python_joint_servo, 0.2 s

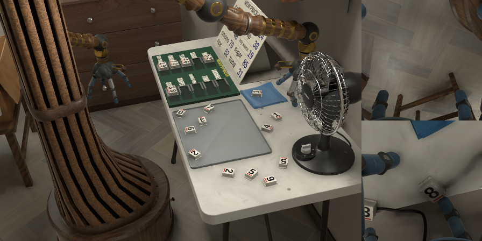R joints 13 48 -9 24 4 -70 -18, 807 -401 758, 1 -6 -100, 98 18 0, 94, tips 0 -57 179, 145 0 159, 0 57 179, -146 0 157. L joints -1 -30 23 89 13 -62 65, 198 419 567, 0 0 -100, 0 -100 0, 195, tips 0 110 179, 110 0 179, 0 -110 179, -110 0 179. Torso joints 508. Base. Camera -242 -1572 1774, 31 75 -58, 90 -44 -8
right.servo_j([0.234, 0.832, -0.164, 0.413, 0.071, -1.219, -0.322])
right.gripper.move(0.094)
right.move_thumb(0.000, -0.057, 0.179)
right.move_index(0.145, 0.000, 0.159)
right.move_middle(0.000, 0.057, 0.179)
right.move_ring(-0.146, 0.000, 0.157)
left.servo_j([-0.023, -0.527, 0.408, 1.559, 0.227, -1.079, 1.127])
left.gripper.move(0.195)
left.move_thumb(0.000, 0.110, 0.179)
left.move_index(0.110, 0.000, 0.179)
left.move_middle(0.000, -0.110, 0.179)
left.move_ring(-0.110, 0.000, 0.179)
torso.move(0.508)
base.move(0.000, 0.000, 0.000)

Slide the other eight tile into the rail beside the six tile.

right.servo_j([0.234, 0.833, -0.164, 0.410, 0.070, -1.218, -0.322])
right.gripper.move(0.082)
right.move_thumb(0.000, -0.048, 0.179)
right.move_index(0.146, 0.000, 0.158)
right.move_middle(0.000, 0.049, 0.179)
right.move_ring(-0.147, 0.000, 0.157)
